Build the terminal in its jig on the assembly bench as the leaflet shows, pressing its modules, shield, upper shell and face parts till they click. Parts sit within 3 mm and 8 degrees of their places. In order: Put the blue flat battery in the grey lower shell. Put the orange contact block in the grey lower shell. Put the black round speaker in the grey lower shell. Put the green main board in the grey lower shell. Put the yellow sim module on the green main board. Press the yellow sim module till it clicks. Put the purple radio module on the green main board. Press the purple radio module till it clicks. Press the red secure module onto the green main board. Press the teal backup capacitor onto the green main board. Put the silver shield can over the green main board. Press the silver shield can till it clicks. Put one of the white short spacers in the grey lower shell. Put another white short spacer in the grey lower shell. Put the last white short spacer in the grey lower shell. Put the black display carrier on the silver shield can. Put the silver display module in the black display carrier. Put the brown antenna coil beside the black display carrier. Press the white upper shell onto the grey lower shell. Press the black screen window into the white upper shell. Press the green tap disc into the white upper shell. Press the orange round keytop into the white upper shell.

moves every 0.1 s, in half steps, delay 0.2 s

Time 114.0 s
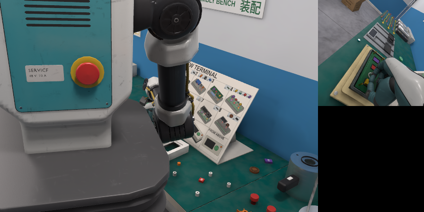C524 R498646525500600500442500581000t517538607i519551608m507544574r490540566l479539560e514588427

R499508502t501503497i501496498m500500499r500500499l500500499
R498510499t501506496i501493496m500500497r500500497l501500497
Rt501508495i501492495
Rm500500497r500500497l501501497
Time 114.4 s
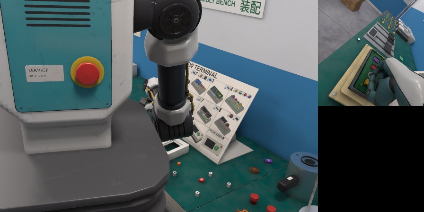C524 R498647526500600500442500581000t517540606i520551608m507544574r490540566l479539560e514588428

Rm500500497r500500497l501500497
Ri500494497m500500497
Rt501507497m500500497r500500497l500500498
Rt501506497i499495497r500500499
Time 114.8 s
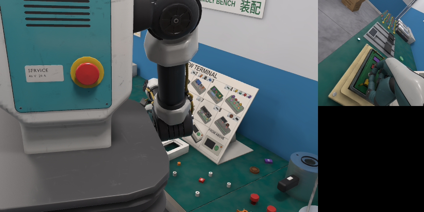C524 R498648526500600501442500581000t517540605i521550606m507544570r490540562l479540556e514588429

R500496496498500499500t501502499i499499499m500500502r500500502l500500501
R500482496t501497501i499506501m499500506r500500504
R503458495498502499500t501495501i499508501m500500503r500499504l500499505
R522450475500508500500t500495501i499508501m500500504r500500502
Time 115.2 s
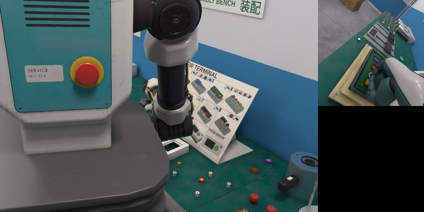C524 R498648526500600500442500581000t517540605i519550607m507544568r491540560l479540554e514588429

R554462441500518500500r500500502l500500503
R578486411500526500500t500497500i499503500
R590498400500530500500r499500502
R591504399500530500500t500497500i499502500
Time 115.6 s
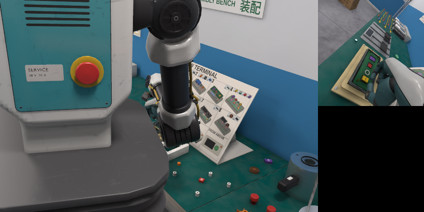C524 R503640521501600500447501585001t518535606i519559608m507544574r491540564l479539559e520590422

R590504400500530500500
R591506399498530499500t500498500i500502500
R592506401497530501500
R591506403500530500500t500498500i500502500
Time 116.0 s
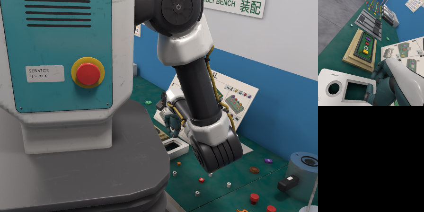C524 R522641500501600500466500594005t518532606i518561608m507544574r490540566l479539559e541588399

R592506401500532500500
R586506409500530500500t500498500i500502500
R585506420500526500500t500498500
R585506434498524499500t500497500i500503500
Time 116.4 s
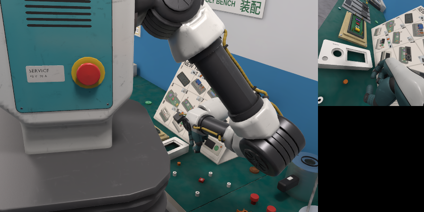C524 R541642480500600500487500599008t518530606i518563608m507544574r490540566l479539559e563572381

R595508456498522499500t500498500
R608508477500520500500t499498500i499502500
R614510506500514500500
R613510532500508500500t500498500i500501500
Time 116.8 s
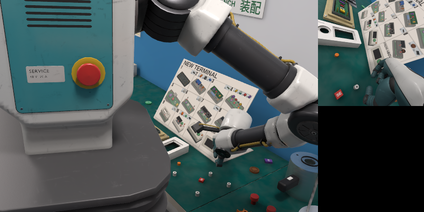C524 R560644466500600499505501600012t518528606i518566608m507544574r490540566l479539559e578551378

R601508549500506500500t500499500i500501500
R581504548
R565504545
R561504544t500499500i500501500
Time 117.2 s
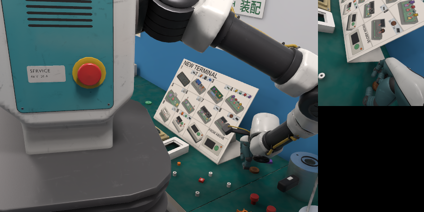C524 R583646471500600499512501599015t517526606i517567608m507544574r490540566l479539559e582547386

R562506542
R564504543
R561504544
R554502540
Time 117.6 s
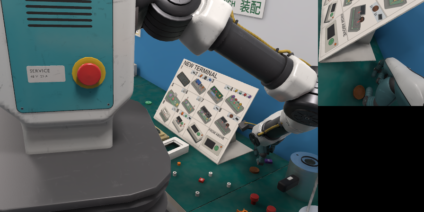C524 R597648480500600499512501599016t517525606i517568608m507544574r490540566l479539559e579553393

R542502533
R522500519
hold
hold
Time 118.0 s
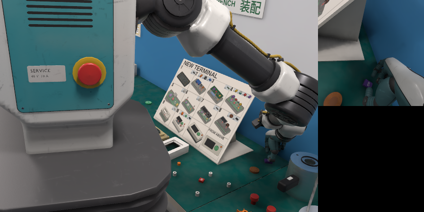C524 R609650489499600500512501599016t517525606i517569608m507544574r490540566l479539559e575558404

hold
hold
R496494500
R494494499
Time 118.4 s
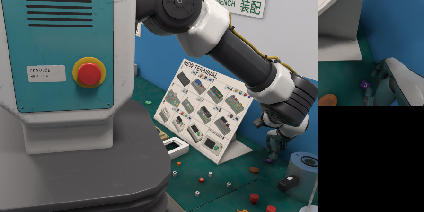C524 R610650489500600499512501599016t517525606i517569608m507544574r490540566l479539559e574559406

hold
hold
hold
B498500499
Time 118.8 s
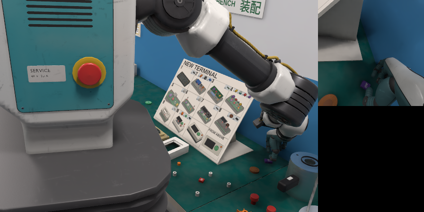C524 R610650489500600499512501599016t517525606i517569608m507544574r490540566l479539559e574559405

B496501498
R496494498 B495501498
hold
hold
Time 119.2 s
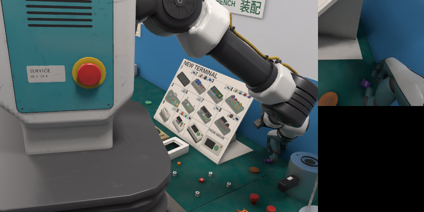C524 R610650488500600499513501599016t517525606i517569608m507544574r490540566l479539559e574559404

hold
hold
hold
hold
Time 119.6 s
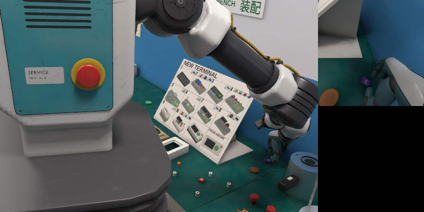C524 R610650487500600499513501599016t517525606i517569608m507544574r490540566l479539559e574559403

hold
R494498504
R491502509502498501500
R490502508
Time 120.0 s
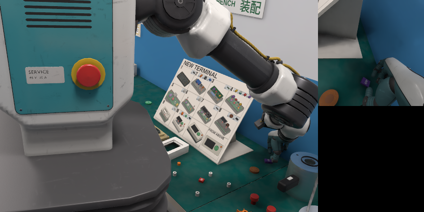C524 R610650487500600499513501599016t517525606i517569608m507544574r490540566l479539559e574559403

hold
hold
hold
R498506499
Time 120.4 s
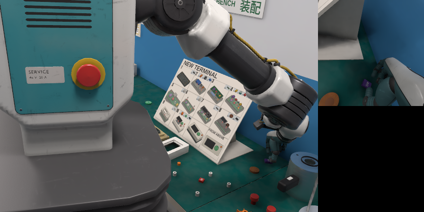C524 R610651489499600500512500599016t517525606i517569608m507544574r490540566l479539559e573561405

R498516499499502497500
R496520500
R496516500
R496510500
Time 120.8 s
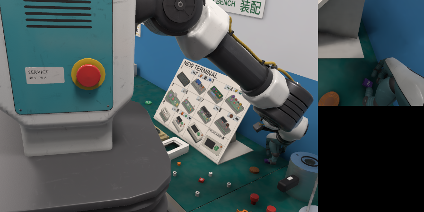C524 R610653489500600500512500599016t517525606i517569608m507544574r490540566l479539559e571562406

Rt500505500i500495500
R496498498
Ri500495500
Ri501495500
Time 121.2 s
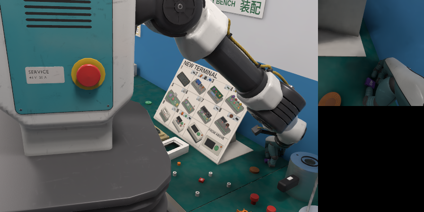C524 R610656489500600500513500599013t517527606i517566608m507544574r490540566l479539559e569565408

Ri501495500
Rt501502500i501495500
Rt501500500i500499499
Rt500501499i500498498m500500499r500501499
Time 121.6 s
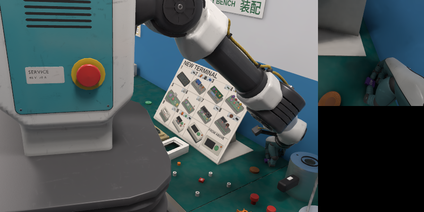C524 R610656489500600500513500599007t517530606i518561608m507544574r490540566l479539559e569565408

R494492499t500504498i500496497m500500497r500500497l500500498
R494488499t500505497i501495497l501500497
R495472497m500500497r500500497
R494454495t500505498i501493497m500500497r500500497l501501497
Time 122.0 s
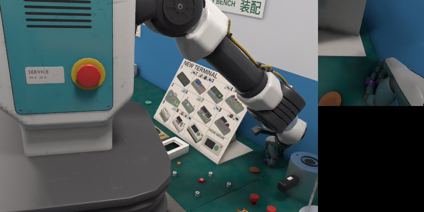C524 R610656489500600500513500599006t518531606i518560608m507544572r490540564l479539558e569565408

R479450484i501492497m500500497r500500497
R452462469m500500497r500500497l500500498
R434476457m500500497r500501497l500500498
R427484453
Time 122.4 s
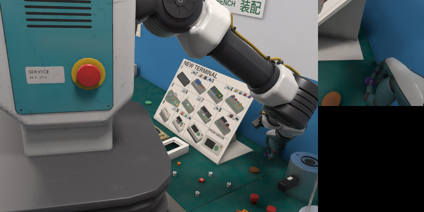C524 R608648487501600500513500599005t518532606i518561608m507544569r490540561l479540555e575559402

R424488454m500500497r500501498l500501498
R424492454
R425492452
R422492449502498501500m500501498r500501499l500501499
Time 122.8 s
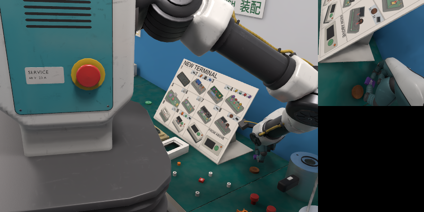C524 R593646478501600500512500599005t518532607i518560608m507544565r490541558l478540553e580551390

R420490450
R407488457499484502500
R392486468499466502500r500501499
R402488488499456502500
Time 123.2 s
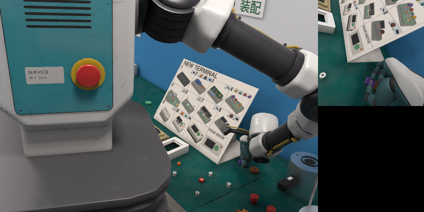C524 R578645468501600501511499599006t518532607i518560608m507545563r490541557l478541551e582546383

R431490506499456502500
R452492518499458502500
R458492520498460499500
R460492521498460499500
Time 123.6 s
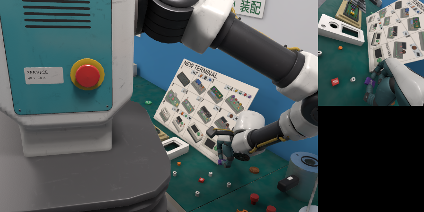C524 R560643466500600500482500598006t518532607i518560608m507545563r490542556l478542551e581546380

R464492525500458500500
R470494528500458500500
R469492530500458500500
R468492532498456499500
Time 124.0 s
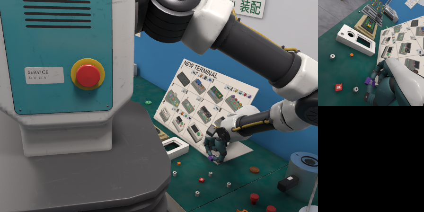C524 R553643470500600500455500589006t518532607i518560608m507545563r490542556l478542551e581548385

R468492536498450499500
R466492540500446500500
R466490540500446500500
R468492536500452500500
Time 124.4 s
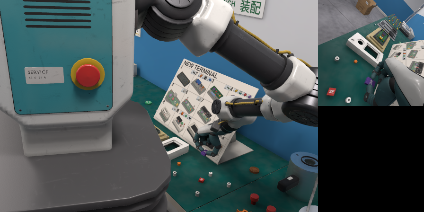C524 R547642477501600500428501569006t518532607i518560608m507545563r490542556l478542551e579552393

R473492530500462500500
R484494515500478500500
hold
hold
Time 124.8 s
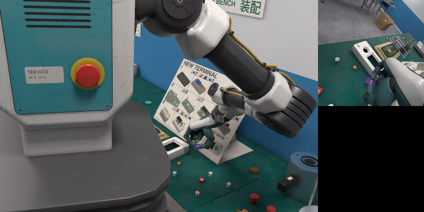C524 R542641484501600500410500544006t518532607i518560608m507545563r490542556l478542551e572563401

hold
hold
hold
R499500502t499505497r499501499
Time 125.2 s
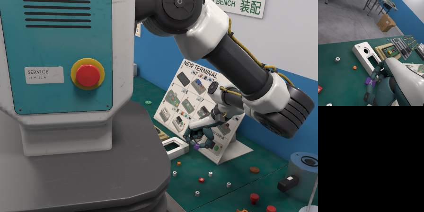C524 R542641484501600500410500543006t518532607i518560608m507545563r490542556l478542551e571564402

hold
hold
hold
hold
B503503498
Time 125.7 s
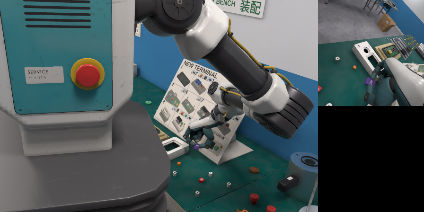C524 R542641484501600500410500543006t517532607i518560608m507545563r490543556l478542551e570565402

B508507495
B514512491
B520516488
B525521485
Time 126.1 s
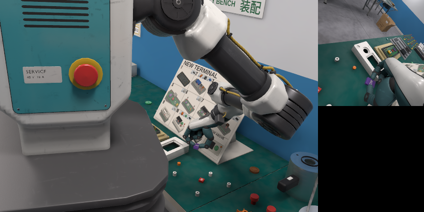C524 R541641485501600501410500544006t517532607i518560608m507545563r489543556l478542551e569565402

B530525481
B534528478
B538531476
B542534474
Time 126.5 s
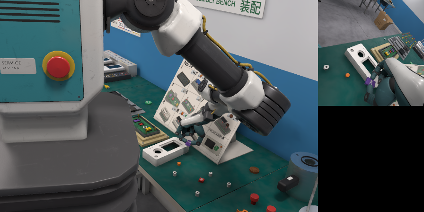C524 R534641490501600500413500549006t517532607i518560608m507545563r489543556l478542551e559565405

B545537472
B549539470
B552541468
B553543467
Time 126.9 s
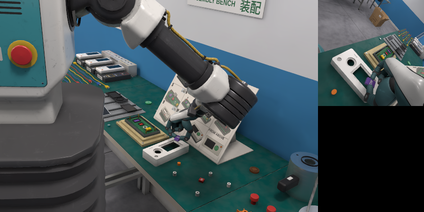C524 R524641498501600500417500555006t517532607i518560608m507545563r489543556l478542551e543565411

B554544466
B556545465
B556545465
B556545465
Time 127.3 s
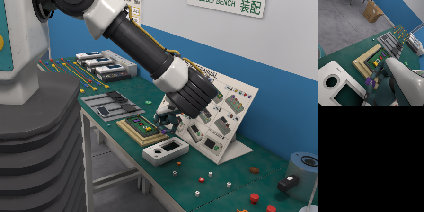C524 R513641510501600500423501563006t517532607i518560608m507545563r489543556l478542551e523565421

B555544466
B554543467
B553543467
B550540469
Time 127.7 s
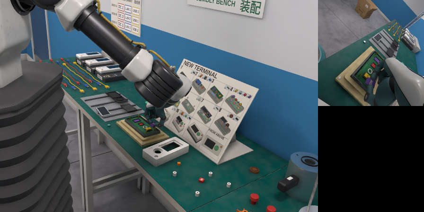C524 R502641523501600500430500571006t517532607i518560608m507545563r489543556l478542551e504565434

B547538471
B543535473
B540533475
B537530477
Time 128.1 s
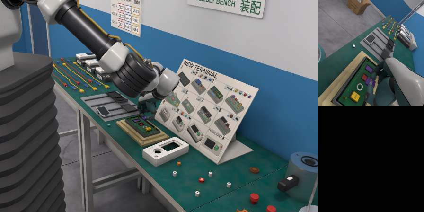C524 R494641536501600500436501577006t517532607i518560608m507545563r489543556l478542551e487565447

B532526480
B527522483
B521518487
B516514489
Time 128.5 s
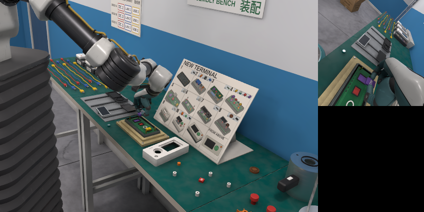C524 R489641545501600500442501581006t517532607i518560608m507545563r489543556l478542551e475565458

B511509493
B506504496
hold
hold
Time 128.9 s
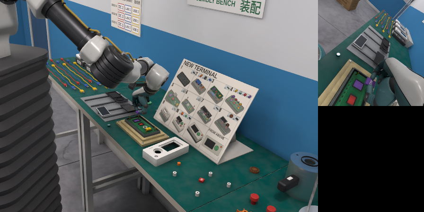C524 R487641549501600500444501583006t517532607i518560608m507545563r489543556l478542551e470565463

hold
R496496500
hold
hold
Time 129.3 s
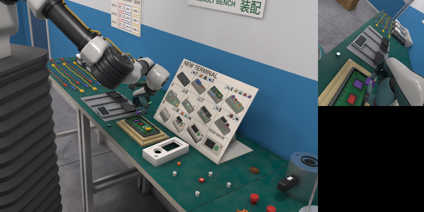C524 R487641548501600500444500583006t517532607i518560608m507545563r489543556l478542551e470565463

hold
hold
R492492490
R483490479
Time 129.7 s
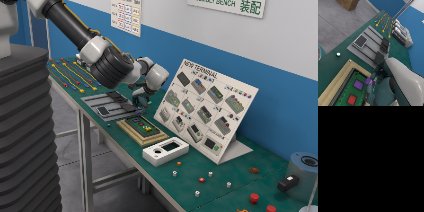C524 R487641548501600500444501583006t517532607i518560608m507545563r489543556l478542551e470565463

R485500480501500503500
R490512489
R495512496
hold
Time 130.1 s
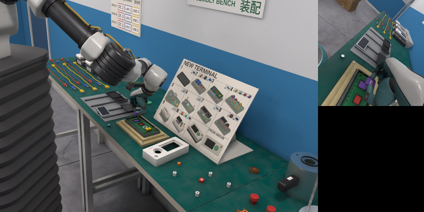C524 R485641545500600500444500583006t517532607i518560608m507545563r489543556l478542551e471561459

hold
hold
R497510501498496499500
R497524501
R498522504
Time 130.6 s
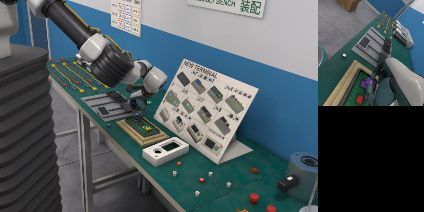C524 R484643545500600500444499583006t517532607i518560608m507545563r489543556l478542551e471562459

R499512502
Rt498505497
R498500499501498498500
hold
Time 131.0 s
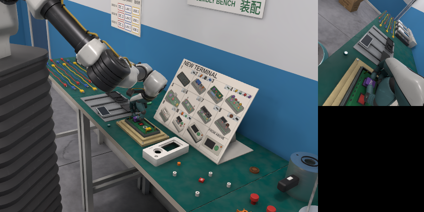C524 R484647545500600500443500582006t517532607i518560608m507545563r489543556l478542551e467567462

hold
R497504501
R497510501499502502500
R497508501
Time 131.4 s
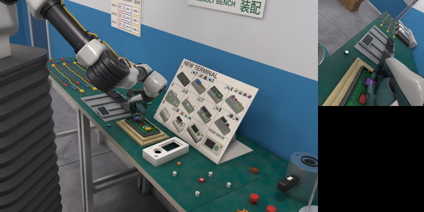C524 R484647545500600500442500581006t516532606i518561609m507545563r489543556l478542551e467567461

hold
hold
R499500502t501502499i501496498
R499494502t500500501i500499500
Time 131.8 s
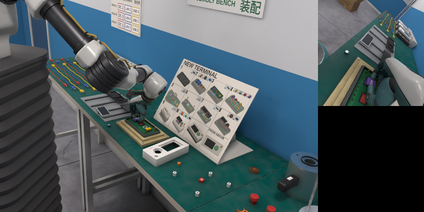C524 R484648545500600500442500582006t515532606i518561609m507545563r489543556l478542551e467568462

R499492502t500497501i500502500
R497490501t499495500i499504500
R497488501t499495501i499505500
R497488501t500498499i499505499m500499504r500499502l500499502
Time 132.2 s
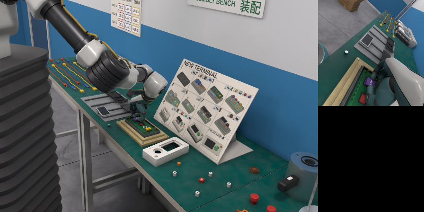C524 R485648545500600500442500582008t516531607i518562609m507545563r489543556l478542551e467568462

R497490501t502500499i500502499m500498507r500498506l500500503
Rt502500499m500498507r500499505l500499503
Rm500500506r500499503l501497504
Rt501505500i501495500m499501505r500499506l501498506
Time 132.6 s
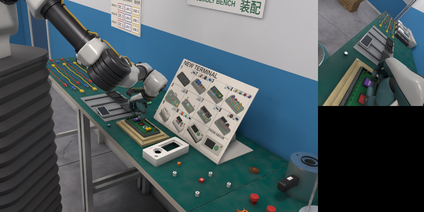C524 R484646545500600500442500582013t516527606i517567608m507543568r490541559l478541553e468566461

Rt501505500
Ri501495500m500500502
Ri500495500
Ri500495500
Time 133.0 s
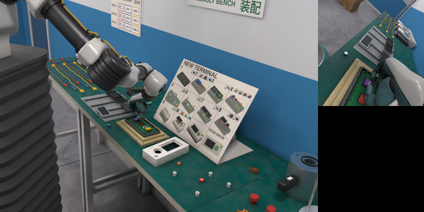C524 R484646545500600500442500582007t518531606i518563608m506544574r490540566l478539559e468566461

Rt500501500i500495500
Rt500503500i501495500
Rt500504500i501495500
Rt500504500i501495499
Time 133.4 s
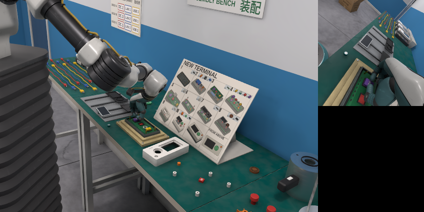C524 R484646545500600500442500582002t518533606i518557608m506543574r490540566l478539560e468566461

Rt500503500
Rt500503500i500498500
Rt500503500
Rt500504500
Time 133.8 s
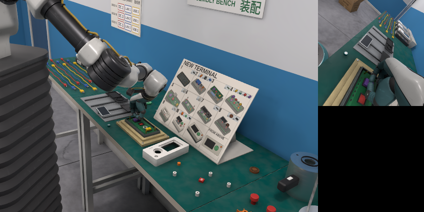C524 R484646545500600500442500582000t518538606i519552607m506543574r490540566l478539560e468566461

R498502504t500504500
R498506504t500500499i500498499
R498510504t500503498i501496498m500500499r500500499l501500499
R499510502t501506496i502493496m500500497r500500497l501500497
Rt501508496i502492496
